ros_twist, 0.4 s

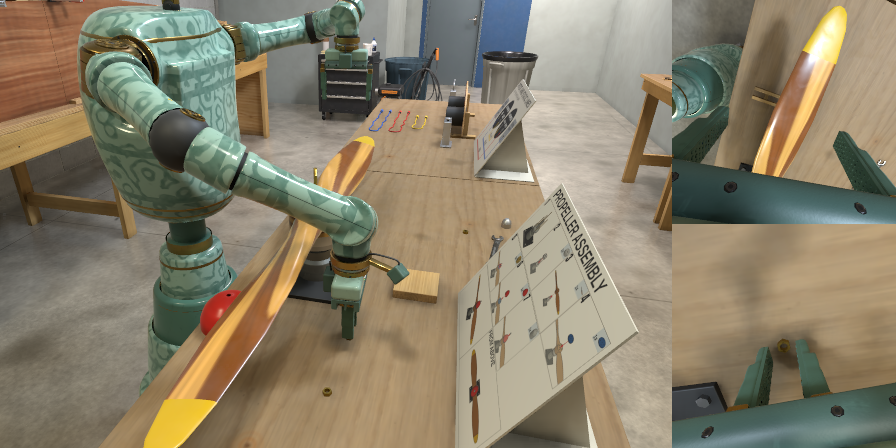R 544 -376 889, 0 0 -100, 6 -100 0, 26. L 390 259 1169, 0 0 -100, 99 13 0, 110. Base. Camera 686 -1049 1433, -22 87 -44, 97 24 0

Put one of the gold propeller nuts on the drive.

right_twist: {linear: {x: 0.000, y: 0.002, z: -0.033}, angular: {x: 0.00, y: 0.00, z: 0.00}}
right_gripper: {position: 0.026}
left_twist: {linear: {x: 0.000, y: 0.000, z: 0.000}, angular: {x: 0.00, y: 0.00, z: 0.00}}
left_gripper: {position: 0.110}
cmd_vel: {linear: {x: 0.000, y: 0.000}, angular: {z: 0.000}}
